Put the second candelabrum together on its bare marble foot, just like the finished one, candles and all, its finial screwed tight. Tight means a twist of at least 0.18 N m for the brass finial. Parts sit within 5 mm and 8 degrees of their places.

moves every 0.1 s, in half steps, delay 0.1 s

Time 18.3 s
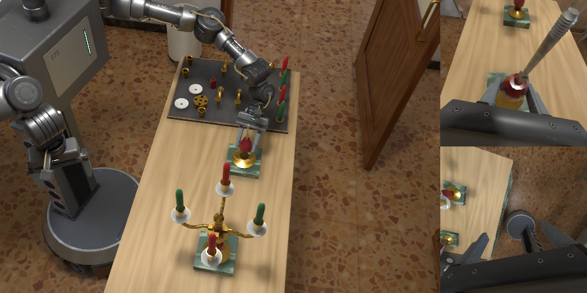C552 R409741410500600500406500467110e353667384 L534820495475572435407500536050e500742572

L502520498
L500508498
hold
hold
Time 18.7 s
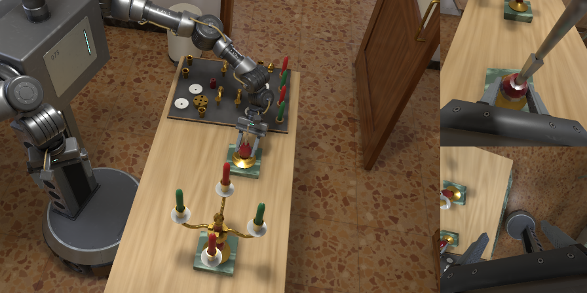C552 R409741410500600500406500467110e353667384 L534826495476572435407500535050e499746569

L500500498500500500518
hold
hold
hold
L501498504
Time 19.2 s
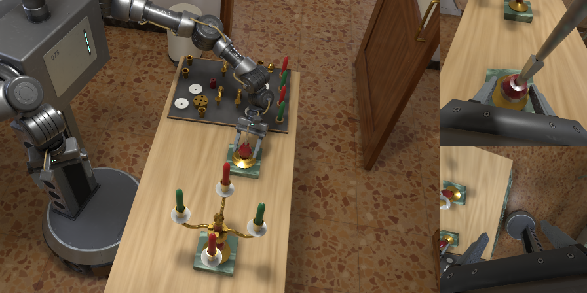C552 R409741410500600500406500467110e352667383 L534826495476572435407501536068e499746569

L504484516
L510468531
L518462556500498500500
L521468578502498500486
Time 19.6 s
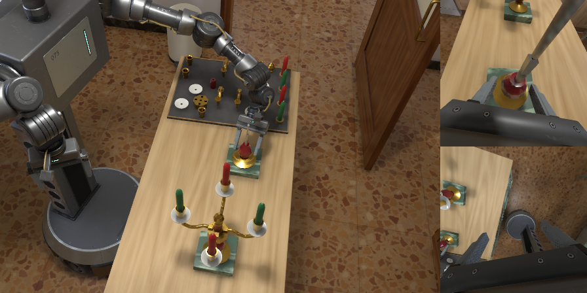C552 R409741409500600500406500467110e352667383 L536822499476572435406501535068e500742575

L522482598502494500500
L519494606504492501500
L518504613504492501500
L520504614506492499500
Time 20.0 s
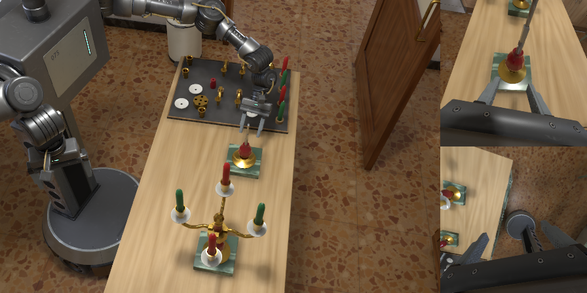C552 R409741410500600500406500467110e352667383 L539819516479573435405500532054e500740587

L523502616506490499500
L522500614506490499500
L522500614504490499500e490482558
L522500614504492499500
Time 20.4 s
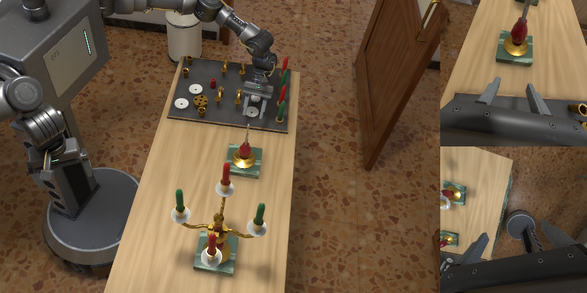C552 R409741410500600500406500467110e352667383 L544819542484576437403500524054e498736604

L520502612504492497500
L518508613506490497500
L515518607504490499500
L514524599504492499500
